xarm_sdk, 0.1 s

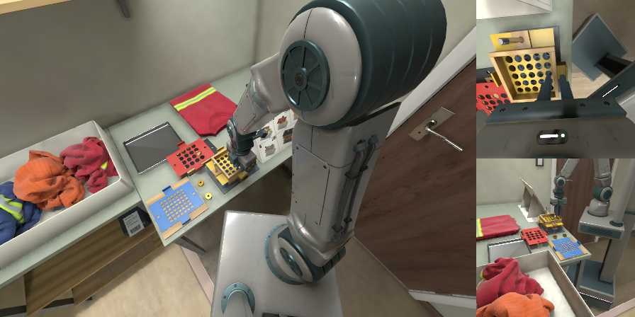R 337 181 107, 0 0 -100, -72 -69 0, 16. Base. Head 6 57. Camera -7 157 703, 54 5 -84, 10 -100 0
arm.set_servo_cartesian([336.5, 181.3, 106.6, -179.9, 0.2, -46.3])
arm.set_gripper_position(126)
base.move(0.0, 0.0, 0.0)
head.move(5.7, 57.3)

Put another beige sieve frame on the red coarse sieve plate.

arm.set_servo_cartesian([336.0, 181.7, 92.1, -179.9, 0.2, -46.3])
